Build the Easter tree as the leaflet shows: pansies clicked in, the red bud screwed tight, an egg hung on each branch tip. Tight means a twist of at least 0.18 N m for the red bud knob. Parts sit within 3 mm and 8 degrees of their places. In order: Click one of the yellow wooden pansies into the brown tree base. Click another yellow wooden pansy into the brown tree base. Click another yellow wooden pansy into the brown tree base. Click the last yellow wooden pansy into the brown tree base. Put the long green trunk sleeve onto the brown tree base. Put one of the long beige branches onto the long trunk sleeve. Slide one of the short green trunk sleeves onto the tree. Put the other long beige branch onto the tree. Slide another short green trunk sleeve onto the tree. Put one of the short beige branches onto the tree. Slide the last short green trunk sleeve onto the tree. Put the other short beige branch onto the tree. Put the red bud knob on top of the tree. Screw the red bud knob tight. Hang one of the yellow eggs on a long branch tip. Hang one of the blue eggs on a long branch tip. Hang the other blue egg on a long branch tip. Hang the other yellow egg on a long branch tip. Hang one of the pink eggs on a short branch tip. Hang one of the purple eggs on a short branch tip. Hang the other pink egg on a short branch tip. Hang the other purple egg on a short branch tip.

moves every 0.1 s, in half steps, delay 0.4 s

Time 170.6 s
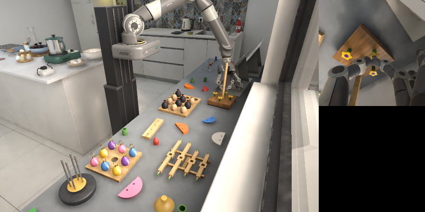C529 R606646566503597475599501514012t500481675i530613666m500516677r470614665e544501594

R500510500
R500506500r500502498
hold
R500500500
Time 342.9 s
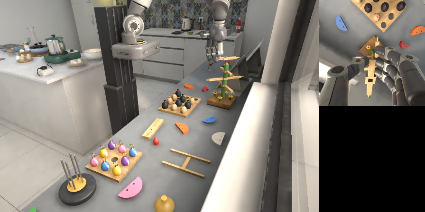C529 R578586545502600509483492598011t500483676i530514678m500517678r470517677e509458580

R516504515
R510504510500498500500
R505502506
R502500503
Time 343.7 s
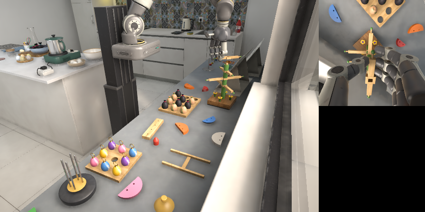C529 R585587551502600509480492598011t500483676i530514678m500517678r470517677e512461583

R500504500499500498500
R498508501496500498500
R498510504493500498500
R498514504493500498500e497500502
R497516502496500498500
R499514498
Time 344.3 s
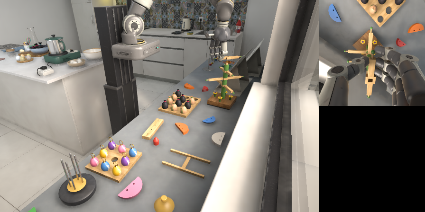C529 R585588551503600508480493598011t500483676i530514678m500517678r470517677e512461584

R500512500499500498500
R501512502
R500510503
R498506501
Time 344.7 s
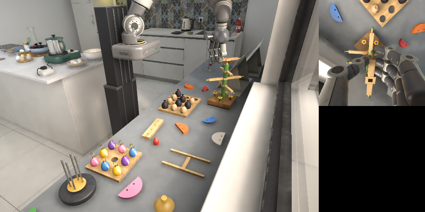C529 R584591552504600504480497598011t500483676i530514678m500517678r470517677e513461584

hold
R500500500
hold
hold
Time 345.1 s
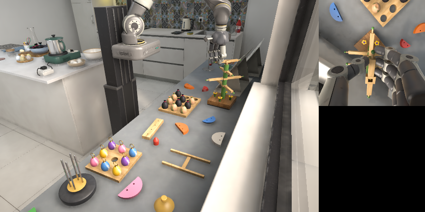C529 R584594552504600504480497598011t500483676i530514678m500517678r470517677e513462585

hold
R499500498
R499502498
R499504498
R500504500
R500506500
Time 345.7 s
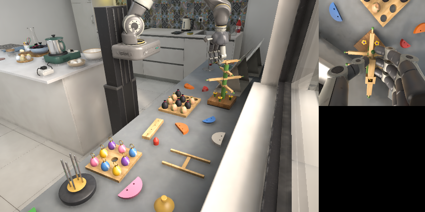C529 R584594552504600504480497598011t500483676i530514678m500517678r470517677e514462585

R499506498
R499506498
R500506500
R500508500
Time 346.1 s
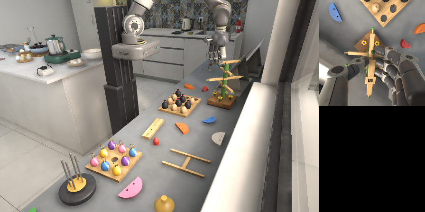C529 R584595552504600504480497598011t500483676i530514678m500517678r470517677e514462585

R500508500
hold
hold
R499500498
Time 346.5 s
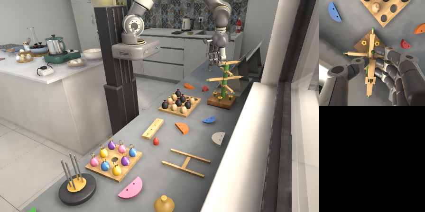C529 R584596552504600504480497598011t500483676i530514678m500517678r470517677e515463585

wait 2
R500500500t500507498i500497499m500495499r500496499
Rt500502500i500499500m500498500r500499500
Rt500499500i500501500m500501500r500501500
Rt500498500i500502500m500502500r500502500
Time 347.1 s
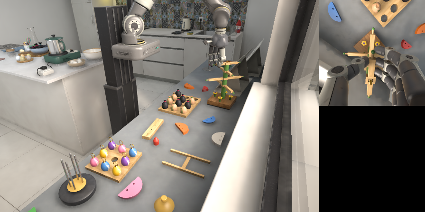C529 R584597552504600504480497598011t500483676i530514678m500517678r470517677e515463585

Rt500497500i500504500m500503500r500504500
Rt500496500i500505500m500504500r500505500
Rt500487499i500512500m500511499r500512500
Rt500487499i500513500m500511499r500511500
Rr500508500
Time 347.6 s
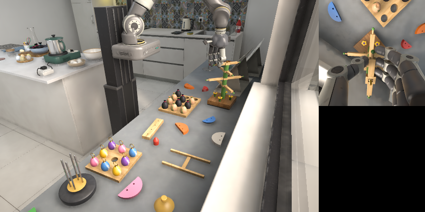C529 R584597552504600504480497598015t500481677i530516678m500519679r470518678e515463585

Rm500504500
hold
hold
hold
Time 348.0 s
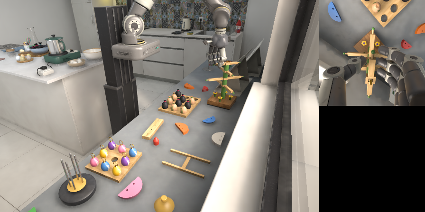C529 R584597552504600504480497598037t500469676i530529678m500530678r470530678e515463585

hold
R499494498
R497486500
R494474499
R489466496
R479470488500492500500
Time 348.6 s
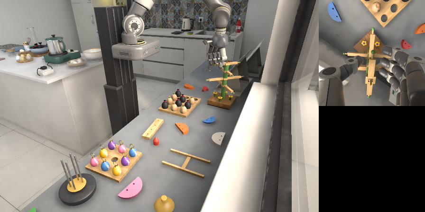C529 R584597552504600504480497598041t500467676i530531678m500531678r470531678e515463585

R469480478498484501500
R458490466497476502500
R450500460497470502500
R444506454500466503500
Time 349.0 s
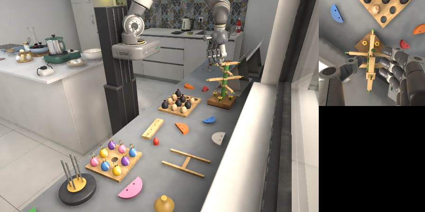C529 R582591551504600504477497597041t500467676i530531678m500531678r470531678e510460584

R443506453498464501500
R443506450497464502500
R443506450497464502500
R442514446497464502500
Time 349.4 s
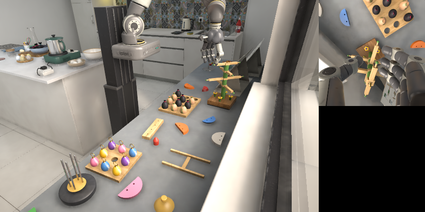C529 R571590542502600503457498590041t500467676i530531678m500531678r470531678e505456579

R442520441498464501500
R440526440498464501500
R440530440497464500500
R441534437497464500500e512508469
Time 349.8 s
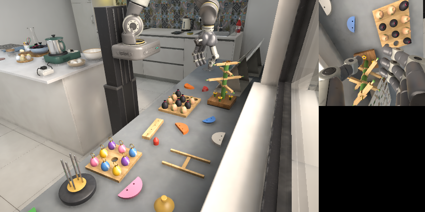C529 R556593530501600501431499572041t500467676i530531678m500531678r470531678e501454574

R443538433498466501500
R444544434500466500500
R445548436500464500500e519520449
R444546437500464500500e520524450
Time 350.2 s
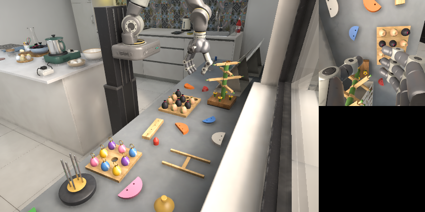C529 R545599518500600501415500553041t500467676i530531678m500531678r470531678e502455566

R445542436497466500500
R444540434497466500500
R441540434500464500500
R441542434500464500500
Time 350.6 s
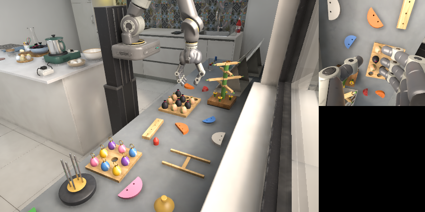C529 R532609504500600501404499529041t500467676i530531678m500531678r470531678e506460555

R441542434499466498500e496530431
R443540436499466498500e492530432
R444540437500466500500
R444542434500466500500e483536433
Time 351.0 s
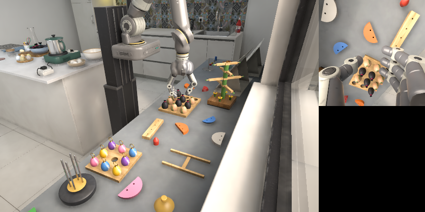C529 R519618489500600501400500502041t500467676i530531678m500531678r470531678e505465539

R445546436499466498500e483540436
R450546442497468500500e475538436
R455546449497472500500e479540441
R461544454499474498500e487540452
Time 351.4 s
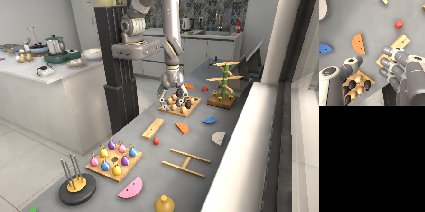C529 R507628475500600501403500476041t500467676i530531678m500531678r470531678e503473523

R469542461500476500500e485538456
R474536465498480501500
R475532469497482500500
R477530475499484498500
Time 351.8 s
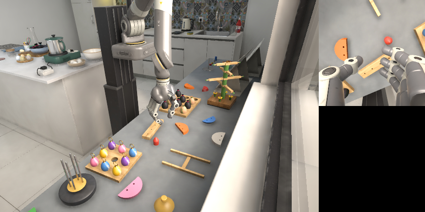C529 R495639462500600501412501452041t500467676i530531678m500531678r470531678e498482510

R482526479500488500500e491526477
R487520482500490500500e502522486
R491516487498492501500e503518490
R493512490497494500500e500512493
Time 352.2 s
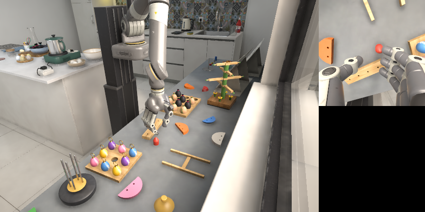C529 R490646456500600501419501441041t500467676i530531678m500531678r470531678e494489502

R495508494e498508494
R498504497e498504497
R500502500500500500500e499502498
hold
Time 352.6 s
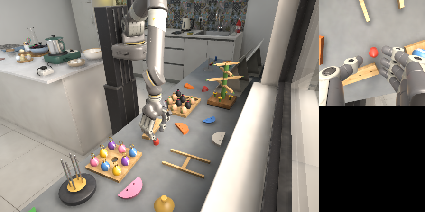C529 R488650453500600500423500436041t500467676i530531678m500531678r470531678e494493500

hold
R500502500
R499506498500498500500
R499510498500496500500
R499516498500494500500
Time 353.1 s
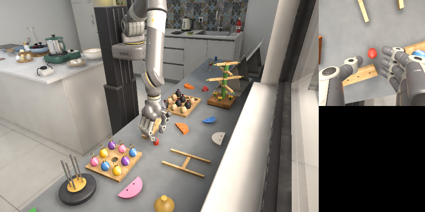C529 R488650453500600500423500436041t500467676i530531678m500531678r470531678e494494499

R500522500500494500500
R498526501500494500500
R498524501
R500522500
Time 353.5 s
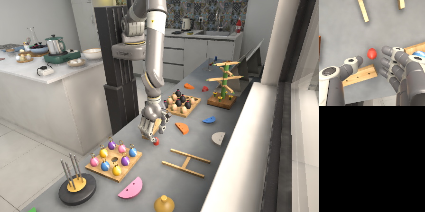C529 R488652452500600500424500435041t500467676i530531678m500531678r470531678e493496498

R501520502
R501516502
R500512500
R498510501
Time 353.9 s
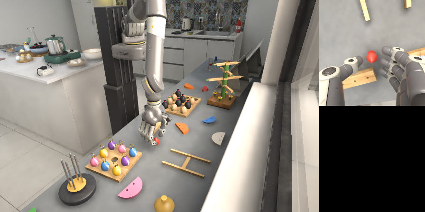C529 R487657452500600501427500432041t500467676i530531678m500531678r470531678e493500496

R500508500
hold
hold
hold
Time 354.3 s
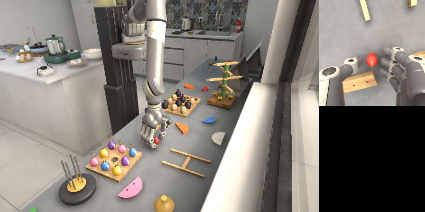C529 R488661453500600501427500432041t500467676i530531678m500531678r470531678e493502494

Rt500508500i500492500m500492500r500492500
Rt500501500i500499500m500500501r500499500
Rt500505499i500498500m500498500r500498500
Rt500505500i500495500m500495500r500495500
Rt500505500i500495500m500494500r500495500
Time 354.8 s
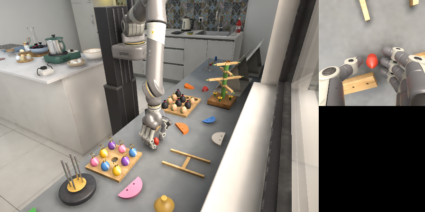C529 R488662453500600500427500432039t500467676i530530678m500530678r470530678e493503494

hold
Rt500504500i500495500m500495500r500495500
Rt500501500i500499500m500499500r500499500
Rt500504499i500499500m500497499r500499500
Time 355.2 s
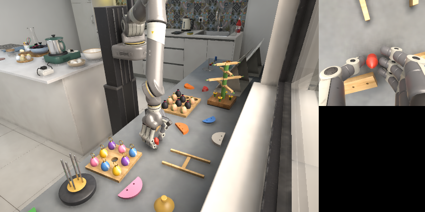C529 R488662453500600500427500432028t500473676i530525678m500525678r470525678e493503494

Rt500507497i500499499m500496498r500499499
hold
Rt500507498i500497499m500494498r500497499
Rm500492498
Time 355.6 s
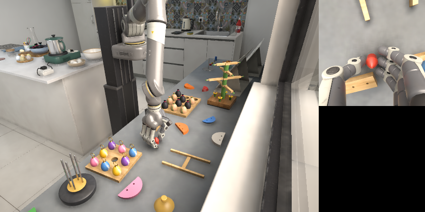C529 R488661453500600500427500432026t500474676i530522678m500524679r470522678e493503494

hold
hold
hold
hold
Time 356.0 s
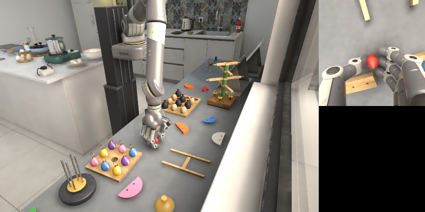C529 R488662453500600500427500432024t500477675i530519677m500525678r470519677e493503494

hold
R500496500
R500492500
R500488500
R500486500
R500484500
R500480500
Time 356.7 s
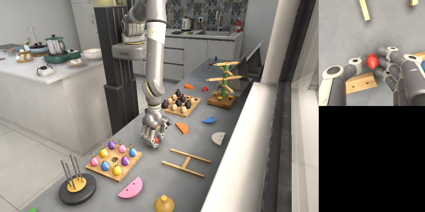C529 R488661452500600500427500432024t500477675i530519677m500525679r470519677e493502494

R503478500
R503486500
hold
hold
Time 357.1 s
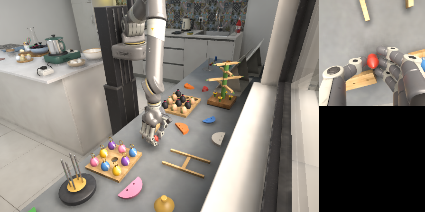C529 R488656452500600500426500432024t500477675i530519677m500525679r470519677e493499496

R500494500500498500500
R503484500
R507472502500496500500
R508462504500494500500
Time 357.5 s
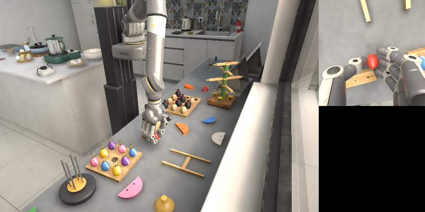C529 R488655452500600500426500432024t500477675i530519677m500525679r470519677e493498497

R509450506500494500500
R514440509500492500500
R525434521501486502500
R535430531501482502500
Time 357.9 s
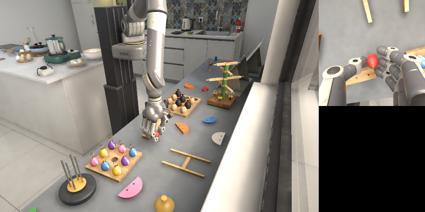C529 R489650453500600500429500430024t500477675i530519677m500525679r470519677e494493500

R548434542500476500500
R555440551502472499500
R559444556503470500500
R562446557501470502500t500504499m500491497e525460568
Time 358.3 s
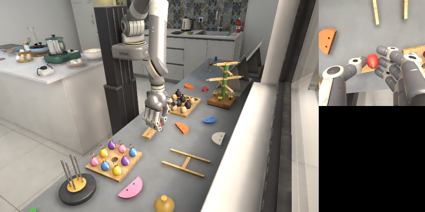C529 R496633458500600500438500422024t500477675i530519677m500525679r470519677e496482509

R562446557501472502500e523462568
R562444557501472502500e510462564
R560444555502470499500e500462564
R563444558502470499500e503468568
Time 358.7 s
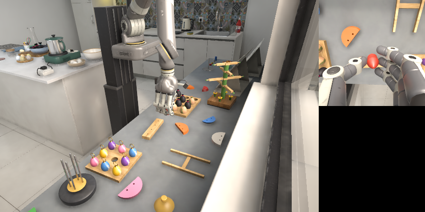C529 R507622469500600500455500411024t500477675i530519677m500525679r470519677e500471524

R563446558501470502500e505472568
R563448558501470502500e500474560
R560450558503470500500
R556448556502472499500
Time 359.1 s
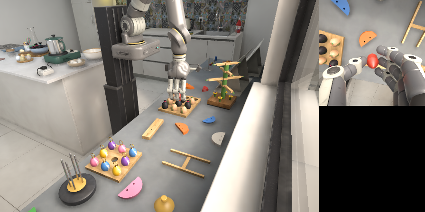C529 R521610481500600500476500403024t500477675i530519677m500524678r470519677e501463539

R560448555500472500500
R566450559501470502500
R568456562501468502500
R569460563502468499500
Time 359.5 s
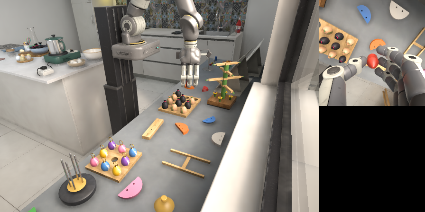C529 R535598494500600500498500400024t500477675i530519677m500524678r470519677e499457551

R567466565502470499500
R564474567502470499500
R565480569500468500500
R567482570500468500500
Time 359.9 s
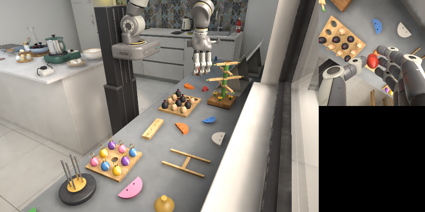C529 R549588507500600500522500402024t500477675i530519677m500524678r470519677e497454559

R565488571501470502500
R567494570502470499500
R565498564502470499500e532514526
R558500559502474499500e533514528
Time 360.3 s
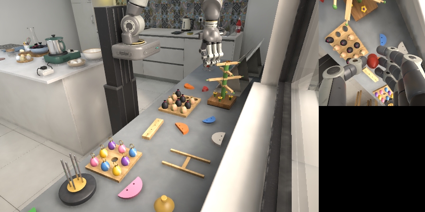C529 R566583524500600500547500412024t500477675i530519677m500524678r470519677e498453564

R556498556500476500500
R552498551500478500500
R549500546502480499500
R546500543500482497500
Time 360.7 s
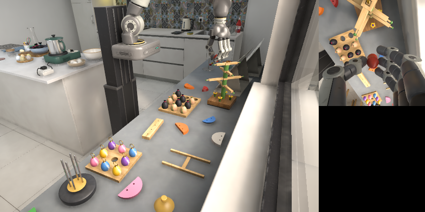C529 R578582536500600500563500422024t500477675i530519677m500524678r470519677e505456569

R537504537500484500500e523514518
R531508532500486500500e524516522
R527510527502490499500e520514517
R525510521500492497500e517512510
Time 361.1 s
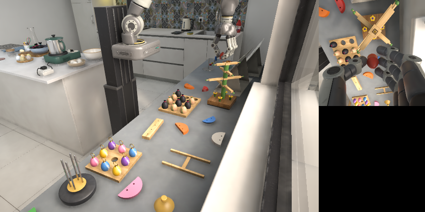C529 R591582548500600500576500435024t500477675i530519677m500524678r470519677e511459572

R518510514499494498500
R516508511500496500500
R512504509
R508502504500498500500
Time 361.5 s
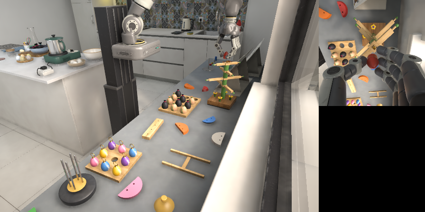C529 R596584553500600500580500440024t500477675i530519677m500524678r470519677e516463575

hold
R500500500
hold
hold
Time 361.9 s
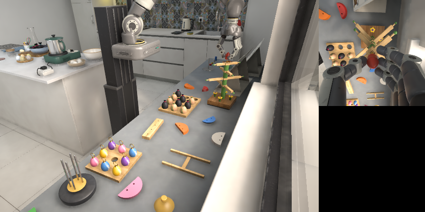C529 R599585555499600500581501442024t500477675i530519677m500524678r470519677e518464576

R498502501
R498504501
R500508503
R500510503
R500510503
R500508503
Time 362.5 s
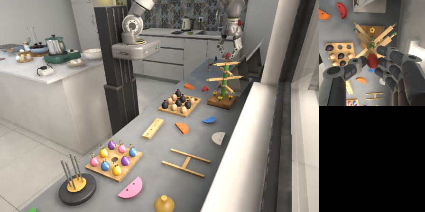C529 R599586555500600500582500442024t500477675i530519677m500524678r470519677e518465576

R500506500
R500504500
hold
hold
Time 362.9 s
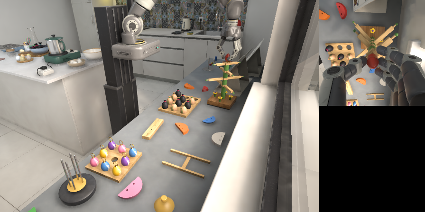C529 R599588555500600500582500442024t500477675i530519677m500524678r470519677e519465576

hold
R500502500
hold
R499504498
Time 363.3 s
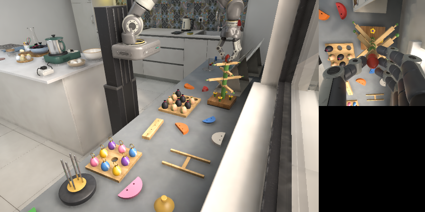C529 R599589555500600500582500442024t500477675i530519677m500524678r470519677e519465576

hold
hold
R500500500
hold
hold
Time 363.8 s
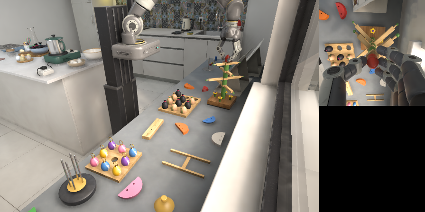C529 R599589555500600500582500442024t500477675i530519677m500524678r470519677e519466576

R500502500
hold
R502502499
R500502497
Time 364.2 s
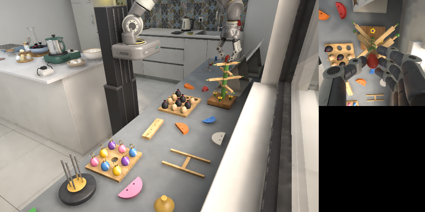C529 R599589555500600500582500442024t500477675i530519677m500524678r470519677e519466576

hold
hold
R500500500
R500502500
